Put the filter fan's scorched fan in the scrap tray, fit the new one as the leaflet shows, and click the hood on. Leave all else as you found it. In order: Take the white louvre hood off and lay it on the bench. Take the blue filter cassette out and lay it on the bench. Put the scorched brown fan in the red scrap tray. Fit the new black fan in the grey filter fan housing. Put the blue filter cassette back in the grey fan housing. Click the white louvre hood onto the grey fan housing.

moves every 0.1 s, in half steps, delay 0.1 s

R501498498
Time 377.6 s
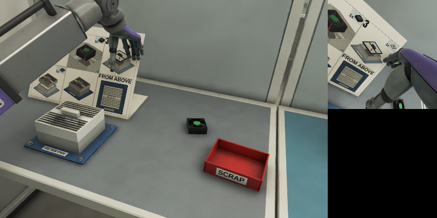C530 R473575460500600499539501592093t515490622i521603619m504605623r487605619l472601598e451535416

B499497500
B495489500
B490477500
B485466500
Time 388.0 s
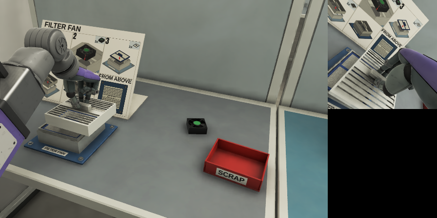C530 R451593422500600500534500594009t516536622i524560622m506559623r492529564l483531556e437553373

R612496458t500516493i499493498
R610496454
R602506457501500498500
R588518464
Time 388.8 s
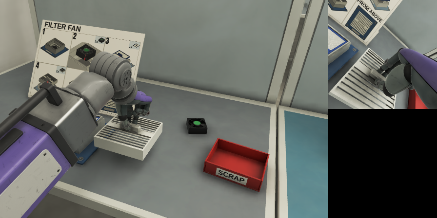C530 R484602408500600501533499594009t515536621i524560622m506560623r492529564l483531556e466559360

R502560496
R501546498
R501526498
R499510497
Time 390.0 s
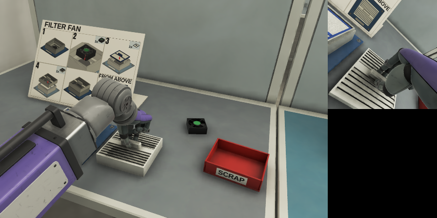C530 R484614408501600502533498594012t515534622i524561623m506561623r493529564l483531556e466571359

R500494500t500500499i500501500m500501500r499500500
R500490500t500498500i500503500m500503500r500500499
R500476500t500492500i500508500m500507500r500500503l500499503
R498458499r500501507l500500505
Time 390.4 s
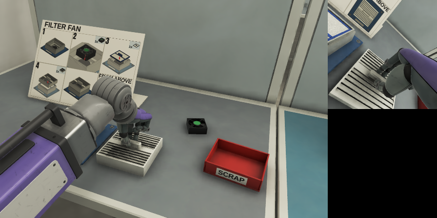C530 R484612408501600502533498594015t515533621i524563623m506563623r492529565l483531556e466570359

R485438504m500505500r499501505l499501510
R466430513t500498500i500501500r499500503l500501509
R437444525r499501507l500501505
R411466533497500501500r500501506
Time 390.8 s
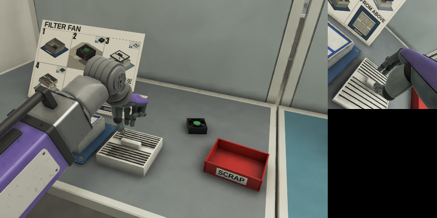C530 R480601410501600502533498594028t515526622i524569623m506569623r492530572l482531565e464561360

R395484539r500501503l500501502
R391492544499502502500r500501502l500501504
R391498544499502502500l500501504
R396502544499502502500l500501502
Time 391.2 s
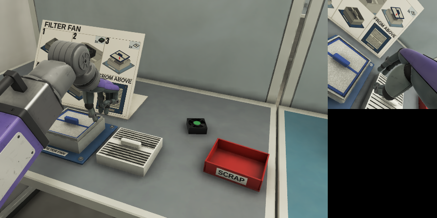C530 R459598419501600500534499594028t515526622i524569623m506569623r492531577l482532568e448557367

R404504539l500500502
R419510530499500502500
R444524517l500500501
R468540508
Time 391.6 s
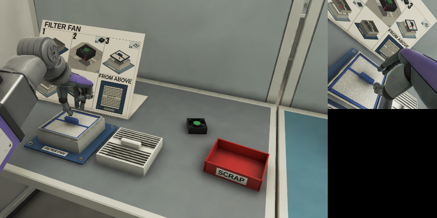C530 R441599426501600499535501594028t515526622i524569623m506569623r491531578l482532570e432558375

R488546501
R499542497
R503526497
hold
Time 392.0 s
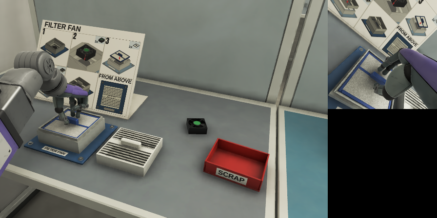C530 R438608427500600499535501594028t515526622i524569623m506569623r491531578l482532570e429565376

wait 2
R501498498t500503500i500498500m500496500
R499500497t500506500i500494500m500493500
Rt500510501i500491500m500490500
Rt500506500i500496500m500494500
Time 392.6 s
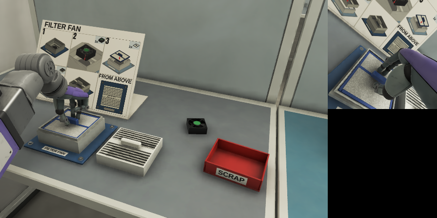C530 R438609427500600499535501594023t515528622i524567623m506566623r491531578l482532570e429566376

Rt500504500i500496500m500495500
Ri500499500m500499500
Rt500505498m500496498r500500499
Rt501511496i499496499m499493497r500499496l501499497
Rt502517493i498493498m499490495l502499496
Rr500499496
